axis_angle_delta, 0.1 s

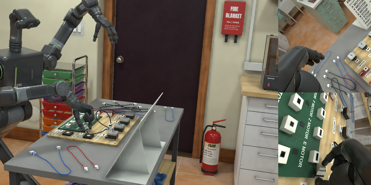R 549 -71 896, 43 -13 -89, 18 98 -5, 15, tips 15 26 124, 15 68 126, 6 44 74, -10 40 66, -22 39 60. L 406 268 1261, 0 0 -100, -100 0 0, 96, tips 15 12 123, 21 -106 124, 4 -106 125, -13 -107 122, -28 -104 102. Base. Camera 1518 -1408 1498, -45 86 -25, 88 48 5

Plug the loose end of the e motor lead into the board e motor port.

right position: 0.1 0.0 -0.2; rotation: -0.10 0.15 0.98 0.5; gripper: 1.5; thumb: 0.0 0.0 0.0; index: 0.0 0.0 0.0; middle: 0.0 0.0 -0.1; ring: 0.0 0.1 -0.1; little: 0.0 0.0 0.0
left position: 0.0 0.0 0.0
base: 0.0 0.0 0.0
